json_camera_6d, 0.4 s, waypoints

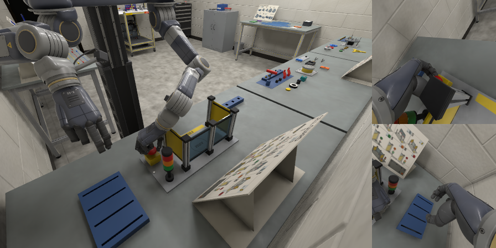R -220 40 439, 0 78 62, 65 48 -60, 45, tips 15 16 124, 24 77 125, 6 77 125, -10 40 66, -21 39 59. L -135 99 670, 0 78 63, 99 -11 13, 32, tips 15 -22 124, 24 -69 126, 6 -69 125, -10 -42 56, -22 -42 51. Base. Camera 568, 0 -78 -63
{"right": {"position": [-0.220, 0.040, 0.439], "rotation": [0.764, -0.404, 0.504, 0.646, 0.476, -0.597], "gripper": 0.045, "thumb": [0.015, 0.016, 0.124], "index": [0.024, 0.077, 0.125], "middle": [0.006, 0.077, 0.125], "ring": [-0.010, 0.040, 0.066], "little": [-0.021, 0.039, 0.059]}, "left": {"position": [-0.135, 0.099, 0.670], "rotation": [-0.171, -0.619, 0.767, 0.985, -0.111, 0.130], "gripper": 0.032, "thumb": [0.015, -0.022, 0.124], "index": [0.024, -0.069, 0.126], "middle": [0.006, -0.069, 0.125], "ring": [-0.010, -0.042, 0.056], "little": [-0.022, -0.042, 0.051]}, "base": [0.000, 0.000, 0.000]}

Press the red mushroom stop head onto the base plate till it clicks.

{"right": {"position": [-0.220, 0.040, 0.439], "rotation": [0.763, -0.403, 0.504, 0.646, 0.476, -0.597], "gripper": 0.045, "thumb": [0.015, 0.016, 0.124], "index": [0.024, 0.077, 0.125], "middle": [0.006, 0.077, 0.125], "ring": [-0.010, 0.040, 0.066], "little": [-0.021, 0.039, 0.059]}, "left": {"position": [-0.135, 0.102, 0.672], "rotation": [-0.171, -0.619, 0.767, 0.985, -0.111, 0.130], "gripper": 0.017, "thumb": [0.017, -0.043, 0.119], "index": [0.022, -0.057, 0.123], "middle": [0.006, -0.059, 0.122], "ring": [-0.011, -0.042, 0.056], "little": [-0.021, -0.041, 0.052]}, "base": [0.000, 0.000, 0.000]}
